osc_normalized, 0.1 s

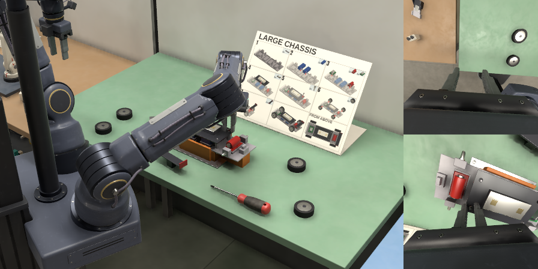R 547 0 88, 0 0 -100, -72 70 0, 14. L 199 521 218, 0 0 -100, 37 -93 0, 48. Base. Camera -327 -1349 1101, 42 73 -54, 86 -50 -1

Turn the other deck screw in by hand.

[0.000, 0.000, 0.000, 0.000, 0.000, 0.000, 1.00, 0.000, 0.000, 0.000, 0.000, 0.000, 0.000, 0.12, 0.000, 0.000, 0.000]
